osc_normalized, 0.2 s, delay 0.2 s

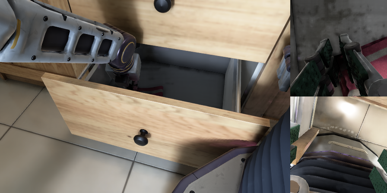R 347 53 346, 0 0 -100, 0 -100 0, 112. L 470 454 139, 43 5 -90, 14 -99 1, 15. Camera 26 261 616, 62 21 -75, 29 -96 -2

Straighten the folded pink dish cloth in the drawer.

[0.000, 0.000, 0.000, 0.000, 0.000, 0.000, -1.00, 0.000, 0.002, -0.030, 0.000, 0.000, 0.000, 0.74]
